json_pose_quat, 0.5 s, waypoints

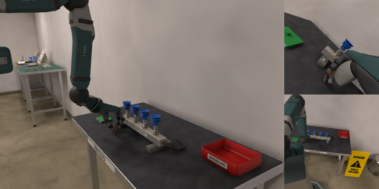R 504 -141 24, 18 -6 -98, 92 -33 20, 9, tips 15 33 125, 21 58 126, 4 57 126. Base. Camera -180 -852 415, 76 61 -24, 62 -79 -4
{"arm": {"position": [0.504, -0.141, 0.024], "rotation": [0.080, 0.813, 0.574, 0.057], "gripper": 0.009, "thumb": [0.015, 0.033, 0.125], "index": [0.021, 0.058, 0.126], "middle": [0.004, 0.057, 0.126]}, "base": [0.000, 0.000, 0.000]}

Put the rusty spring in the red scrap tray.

{"arm": {"position": [0.510, -0.149, 0.084], "rotation": [0.080, 0.815, 0.571, 0.057], "gripper": 0.000, "thumb": [0.016, 0.046, 0.121], "index": [0.021, 0.050, 0.123], "middle": [0.005, 0.052, 0.123]}}
